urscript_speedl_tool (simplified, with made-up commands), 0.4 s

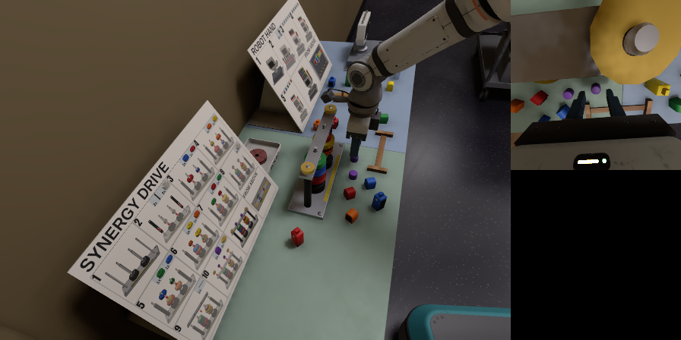R 200 587 595, 0 100 -1, 38 1 93, 38. Camera 638, -9 73 67, 99 12 0

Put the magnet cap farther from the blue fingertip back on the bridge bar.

speedl(in_tool([0.000, 0.000, 0.064, -0.02, 0.02, 0.02]), a=5)
rq_move(166)
